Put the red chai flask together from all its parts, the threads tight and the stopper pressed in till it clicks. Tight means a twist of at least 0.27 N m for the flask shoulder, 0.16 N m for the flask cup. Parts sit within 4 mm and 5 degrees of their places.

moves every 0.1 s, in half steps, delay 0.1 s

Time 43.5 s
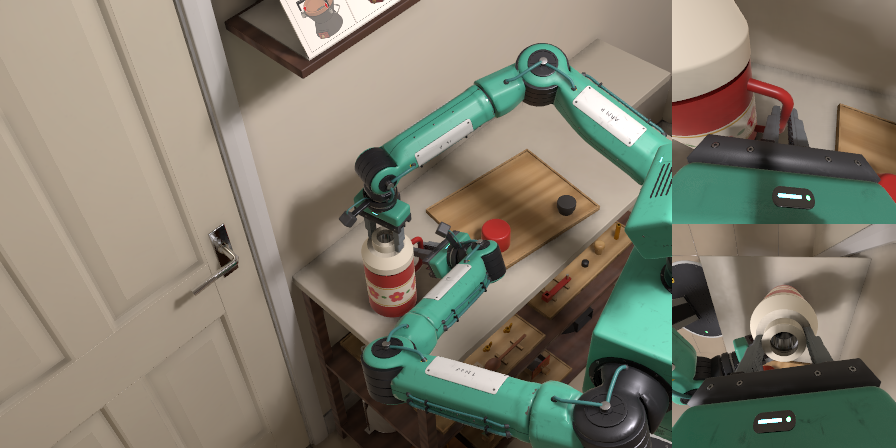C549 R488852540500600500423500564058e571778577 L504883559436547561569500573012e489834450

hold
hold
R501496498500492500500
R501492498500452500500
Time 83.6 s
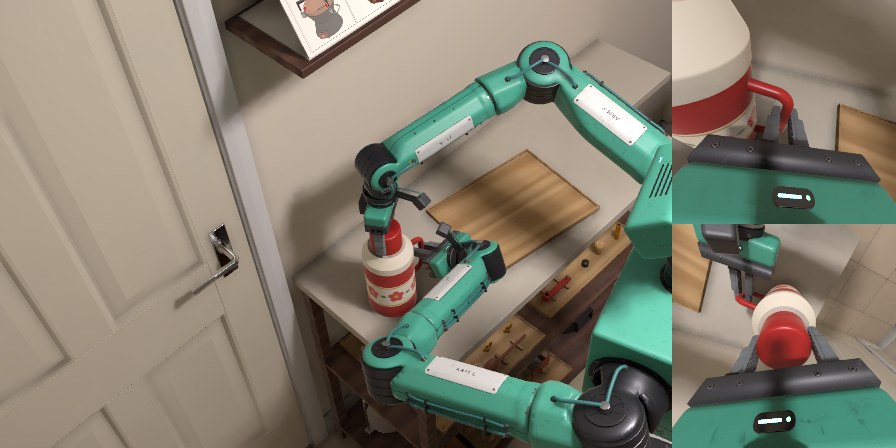C549 R488850541500600500454500411068e572777577 L504883559436547561569500572012e489834450

R504504498498608499500
R504504498498608499500
R504504498499608497500
R504504498501604498500
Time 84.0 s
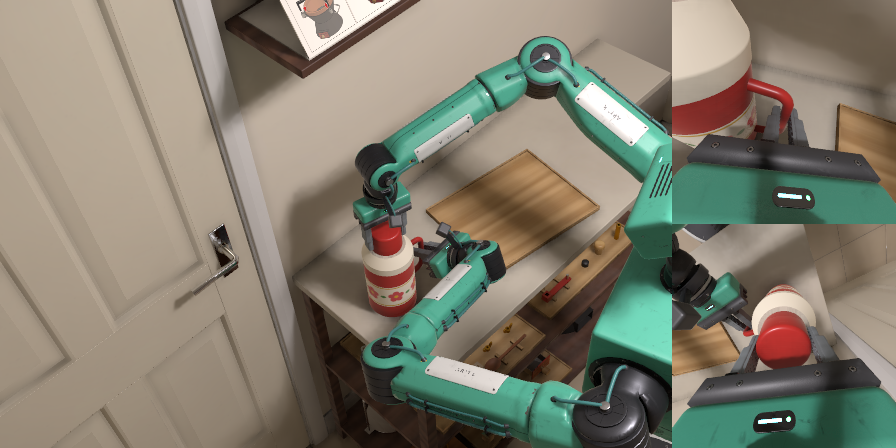C549 R488851541500600499404500473068e572772574 L504883559436547561569500572012e489834450

R504504498501588498500
R504504498500572500500e493486486
R504506498500564500500
R504506498501562498500
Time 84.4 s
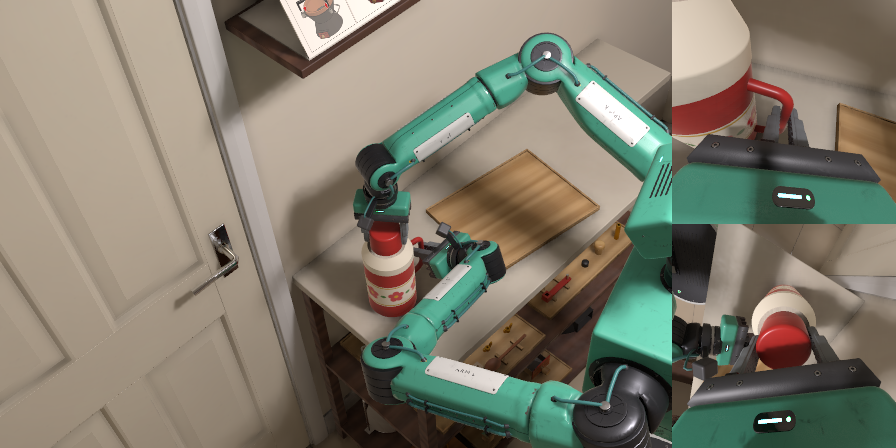C549 R488851541499600500405500530069e572767572 L504883559437547561570500572012e489834450

R502506497499564497500
R504504498498560499500
R506502499500538500500
hold
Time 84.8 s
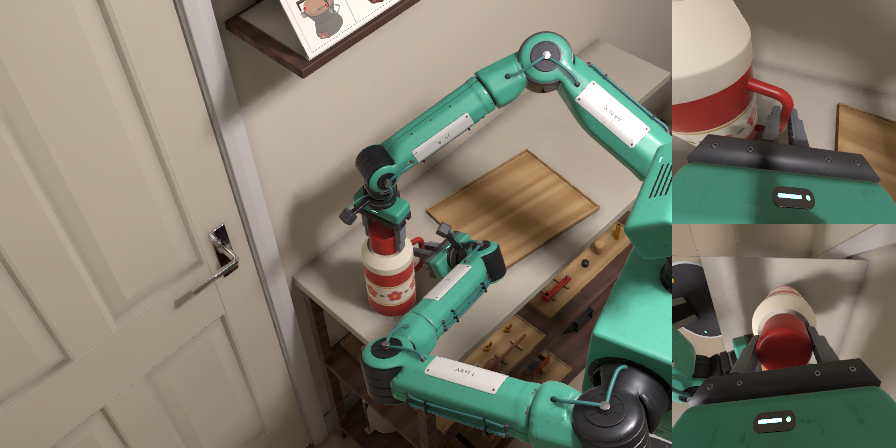C549 R488851540498600500422499563068e572765570 L504883559437547561570500572012e489834450

hold
hold
R504502498499504497527 L496498500500498500532
hold
R505502496499502497500 L498498499
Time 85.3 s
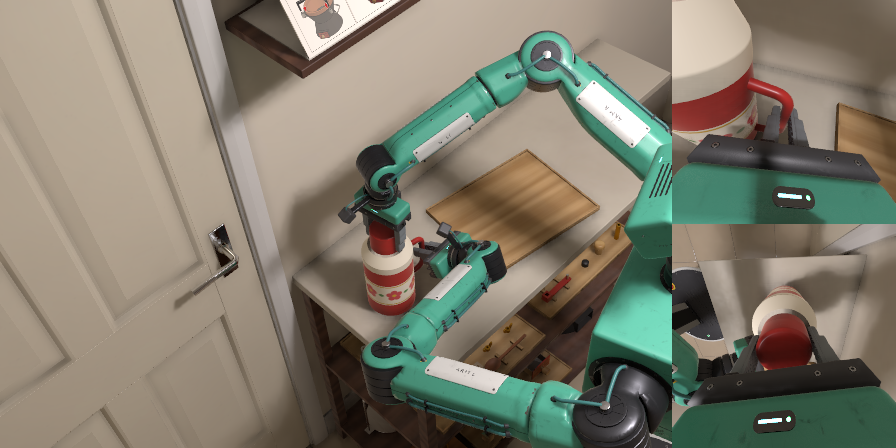C549 R488851541499600500423499564078e571765570 L504882559436547561569500572027e489833450

hold
hold
hold
R501492498 L507496493
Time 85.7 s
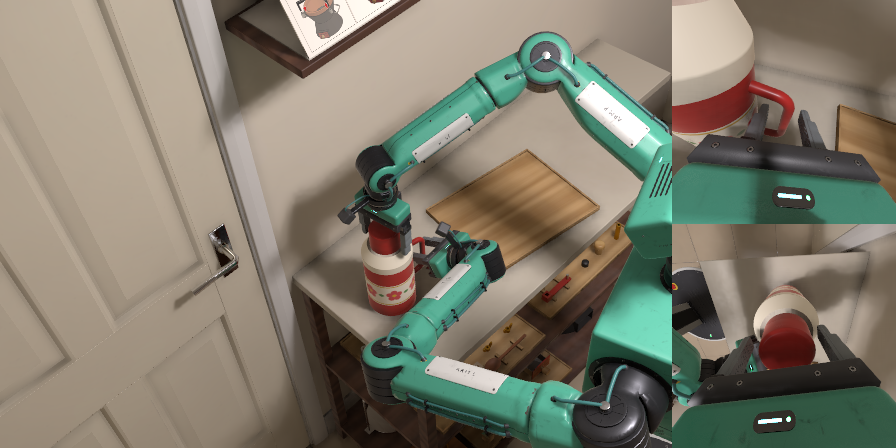C549 R488852540500600500424500565095e571765570 L504882559436547561569500572044e489834450

R501480498 L514488485
R503460499 L527478472
R503438499 L543468459e490490489
R501422498 L550462452e493488493
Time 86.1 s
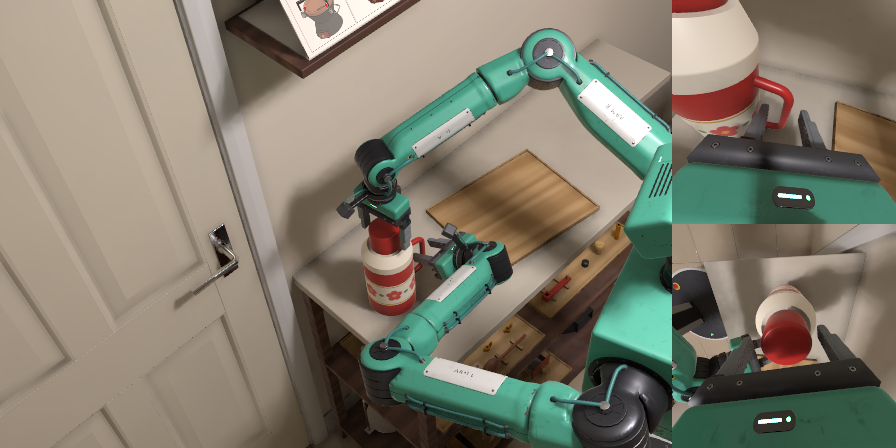C549 R488844541500600500424500565095e573762569 L509878553436547561569500572044e488833449

R501412498 L551462450e493490493
R501410498 L544468457e497494498
R501418498 L532476468e498496499
R501434498 L519484481e498498499
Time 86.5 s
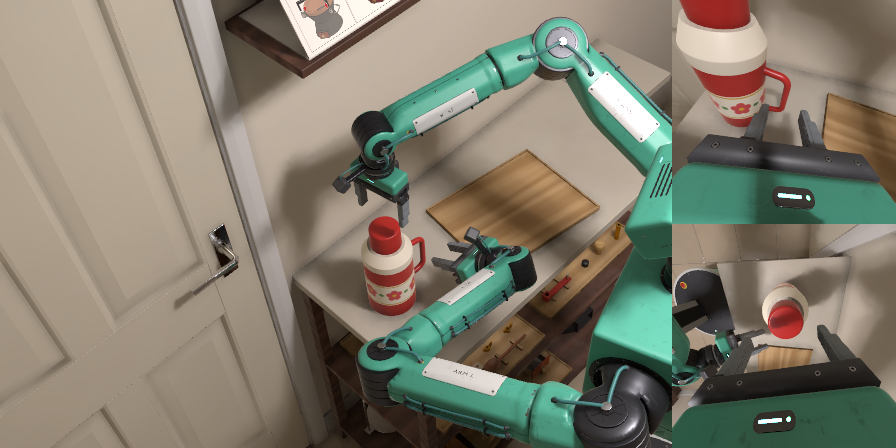C549 R488825541500600499424500565095e576755567 L519872544436547561569500572044e487831448

R501456498 L508492491e500500500
R501476498
R501488498
hold
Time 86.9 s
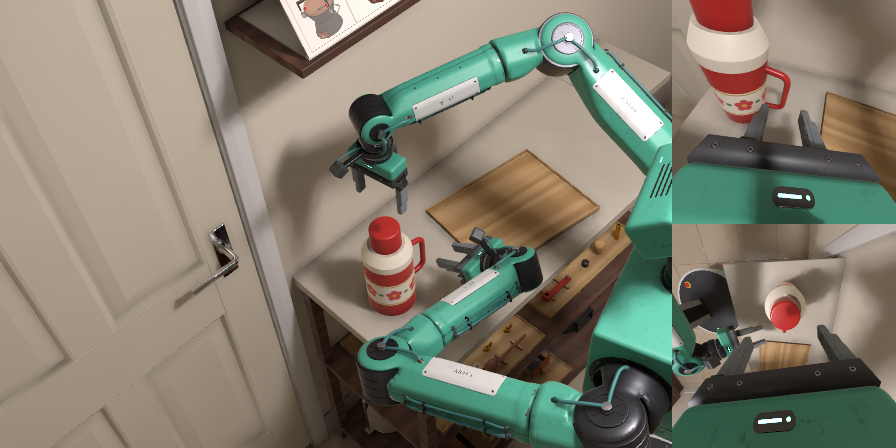C549 R488819541500600499424500565095e577753566 L519871544436547561569500572044e487831448

hold
hold
hold
hold
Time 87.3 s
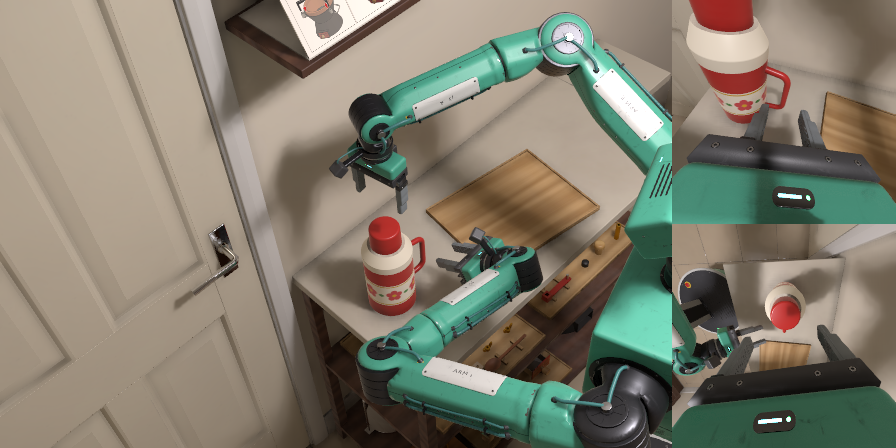C549 R488819541500600500424500565095e577753566 L519871544436547561569500572044e487831449

hold
hold
hold
hold
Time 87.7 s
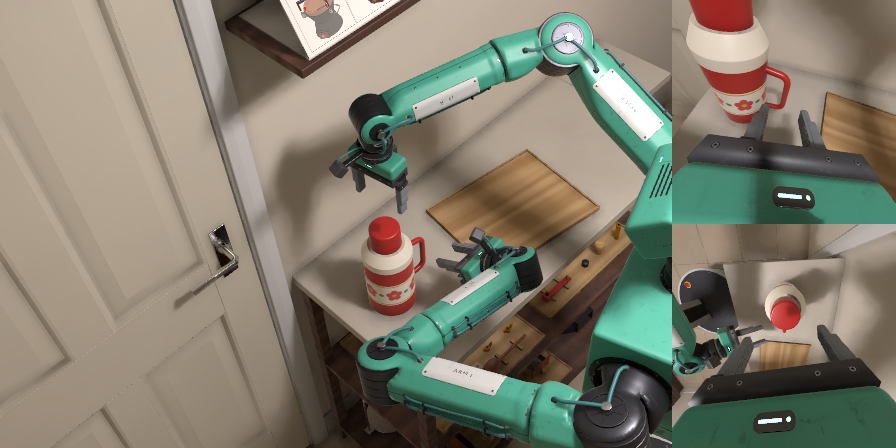C549 R488819541500600500424500565095e577753566 L519871544436547561569500572044e487831449

done
